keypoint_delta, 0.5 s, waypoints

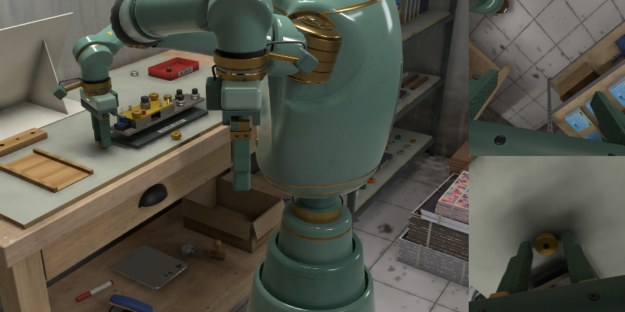R -325 602 1351, 0 100 0, -56 0 83, 35. L 7 363 740, 0 100 0, -1 0 -100, 110. Base. Camera 638, 0 43 90, 100 1 0

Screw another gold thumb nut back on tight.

R500501500486499518511499482 L501500500499500500499500500 B500500500
